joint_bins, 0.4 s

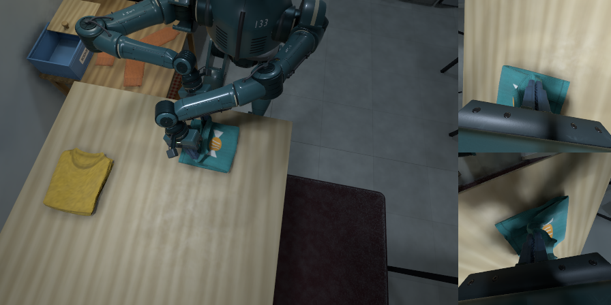R joints 95 47 -94 137 -112 67 -80, 371 -71 85, 37 35 -86, 0 93 37, 4. L joints 102 -18 -109 50 -87 95 62, 528 -64 84, 20 36 -91, 0 -93 -37, 3. Torso joints 257. Base. Camera 771 86 884, -33 -4 -94, -23 97 4

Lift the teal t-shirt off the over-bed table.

117 132 119 130 108 126 129 0 119 125 124 127 123 118 133 10 128 128 128 128
